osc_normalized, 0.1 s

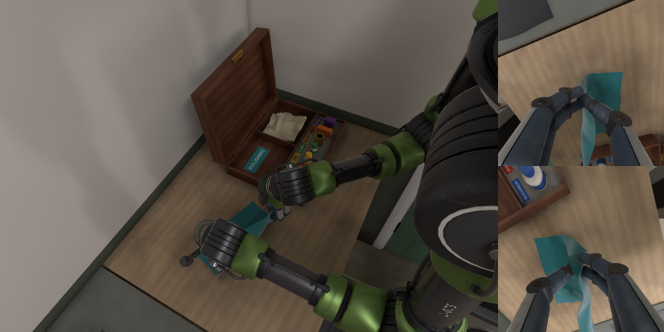R 375 6 141, -2 -6 -100, -93 36 0, 0, tips 0 -8 146, 12 4 148, -12 5 147. L 435 204 154, 0 0 -100, 91 -42 0, 0, tips 0 5 147, 12 -5 147, -12 -3 148. Base. Camera 173 450 983, 32 -52 -79, -87 -49 -3

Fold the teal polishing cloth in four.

[-0.037, 0.010, -0.034, 0.007, 0.003, 0.000, 1.00, 0.000, 0.000, 0.000, 0.000, 0.000, 0.000, 0.000, 0.000, 0.000, -0.033, 0.017, -0.032, 0.000, 0.000, 0.000, 1.00, 0.000, 0.000, 0.000, 0.000, 0.000, 0.000, 0.000, 0.000, 0.000, 0.000, 0.000, 0.000]
